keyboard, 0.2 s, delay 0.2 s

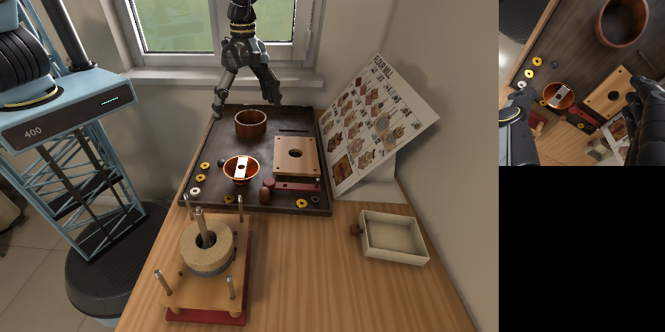R -18 315 623, 0 100 0, 86 0 52, 152, tips 0 -89 176, 30 87 178, 0 86 178, -30 86 178. Camera 1364, -2 66 75, 100 3 0

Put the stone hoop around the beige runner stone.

> d1 f14 w40 q3
